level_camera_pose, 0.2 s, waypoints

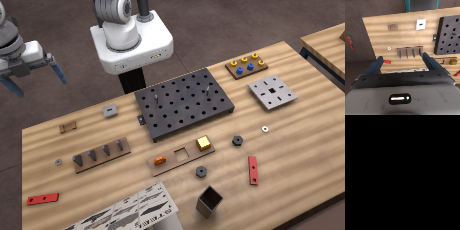R -395 427 398, 0 100 0, 92 0 38, 110. Base. Camera 1522, -4 83 55, 100 5 0
R401607349500600500592500538110 B500500500

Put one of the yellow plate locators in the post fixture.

R401611349
